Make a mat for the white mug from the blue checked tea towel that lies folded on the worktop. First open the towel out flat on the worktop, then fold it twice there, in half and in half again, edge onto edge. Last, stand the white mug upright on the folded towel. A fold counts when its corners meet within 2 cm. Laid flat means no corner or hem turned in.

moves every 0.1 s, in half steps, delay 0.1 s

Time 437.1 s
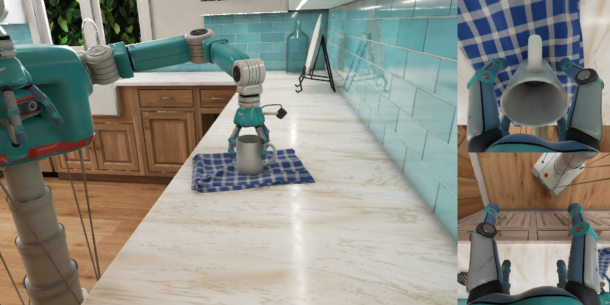C521 R399546400499600500582501558126t500427623i572500623m500572623r428500623e332502376 L512586471500600500558500418105t500560623i559500624m500441624r441500624e477519533

hold
hold
hold
L499482503
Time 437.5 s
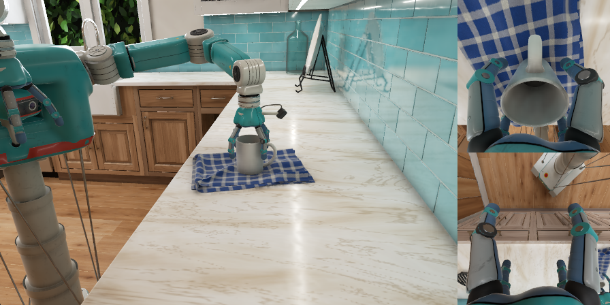C521 R399546400499600500582501558126t500427623i572500623m500572623r428500623e332502376 L512586471500600500558500418106t500560623i559500624m500441623r441500623e477519533

L499456503
L498434501
L497418499
L488416489e496468493
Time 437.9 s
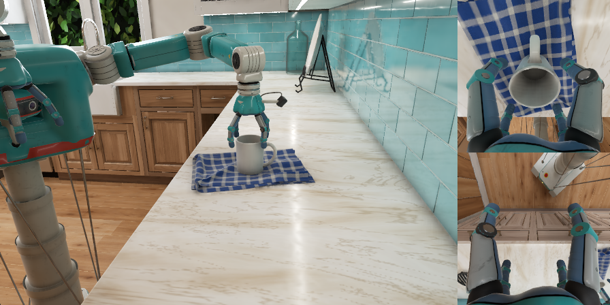C521 R399546400499600500582501558126t500427623i572500623m500572623r428500623e332502376 L512575471500600500558500418106t500560623i559500624m500441623r441500623e477516534

L469424472e497474486
L448436454
L433448440
L429456435
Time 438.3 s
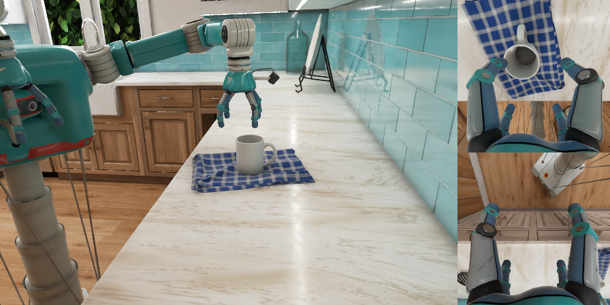C521 R399546400499600500582501558126t500427623i572500623m500572623r428500623e332502376 L504560463500600500558500419106t500560623i559500624m500441623r441500623e476511531

L429458435
L441464446
L457474462
L474484479
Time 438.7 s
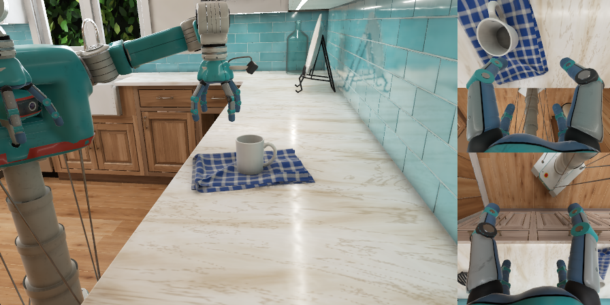C521 R399546400499600500582501558126t500427623i572500623m500572623r428500623e332502376 L490552450500600500558500418106t500560623i559500624m500441623r441500623e477509522

hold
hold
hold
hold
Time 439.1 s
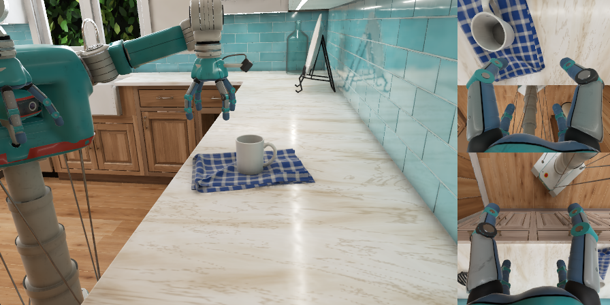C521 R399546400499600500582501558126t500427623i572500623m500572623r428500623e332502376 L488551449500600500558500418106t500560623i559500624m500441623r441500623e477508519

hold
hold
L501498502
hold
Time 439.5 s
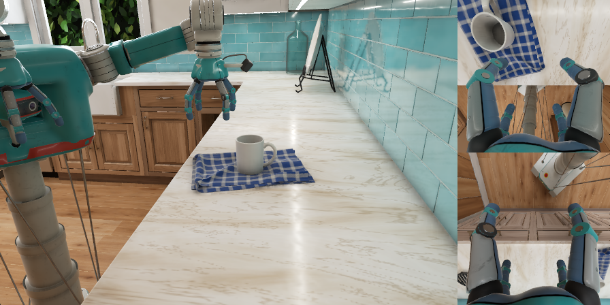C521 R399546400499600500582501558126t500427623i572500623m500572623r428500623e332502376 L488551449500600500558500418106t500560623i559500624m500441623r441500623e477508519

L498498501
hold
hold
hold
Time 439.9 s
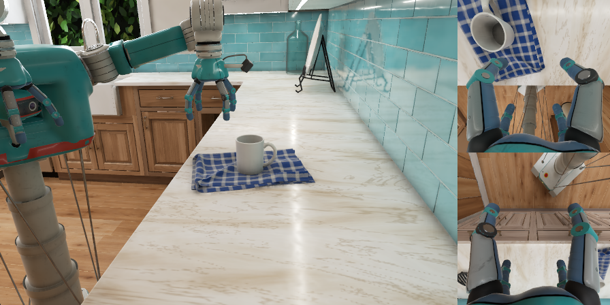C521 R399546400499600500582501558126t500427623i572500623m500572623r428500623e332502376 L488551448500600500558500419106t500560623i559500624m500441623r441500623e477509519

hold
hold
hold
hold
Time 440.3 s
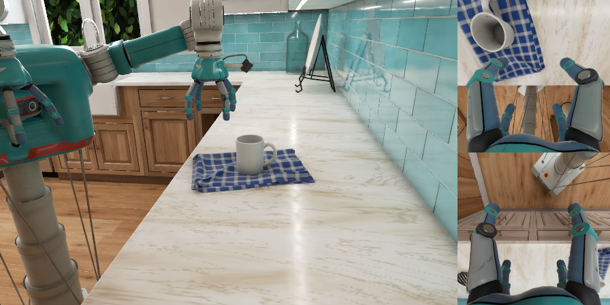C521 R399546400499600500582501558126t500427623i572500623m500572623r428500623e332502376 L488551448500600500558500418106t500560623i559500624m500441623r441500623e477509519

hold
hold
hold
hold
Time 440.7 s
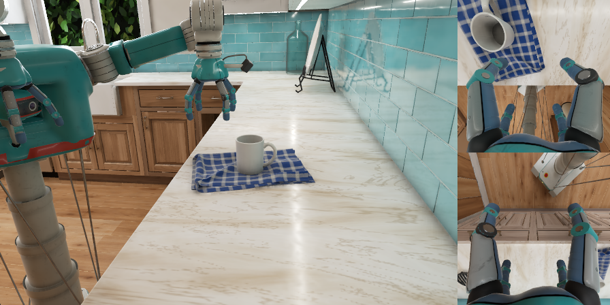C521 R399546400499600500582501558126t500427623i572500623m500572623r428500623e332502376 L488551448500600500558500418106t500560623i559500624m500441623r441500623e477509519

done
